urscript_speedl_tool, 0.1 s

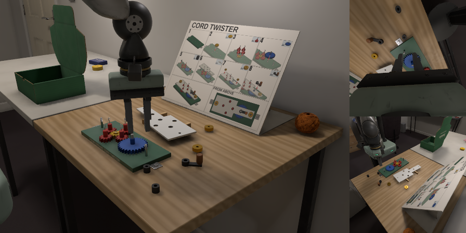R -84 287 647, 0 100 0, -98 0 -20, 26. Camera 383, -1 38 93, 100 2 0

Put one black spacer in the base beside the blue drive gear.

speedl(in_tool([0.112, 0.001, 0.072, -0.01, 0.03, -1.35]), a=5)
rq_move(196)
